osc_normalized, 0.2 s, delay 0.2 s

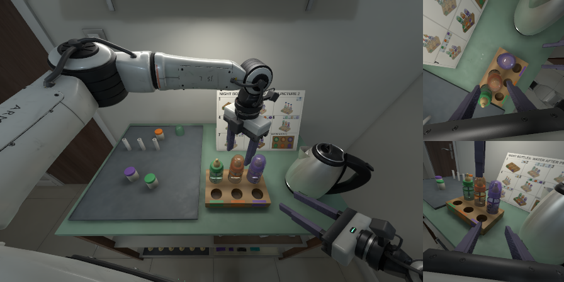R 395 -199 90, 63 61 -47, 69 -72 -1, 63. L 483 -8 185, 0 0 -100, -65 -76 0, 72. Base. Head 12 44. Camera 150 17 557, 70 15 -69, 21 -98 0

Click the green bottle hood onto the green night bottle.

[0.000, 0.000, 0.000, 0.000, 0.000, 0.000, 0.01, 0.130, 0.210, 0.000, -0.055, -0.066, 0.079, -0.12, 0.000, 0.000, 0.000, 0.000, 0.000]
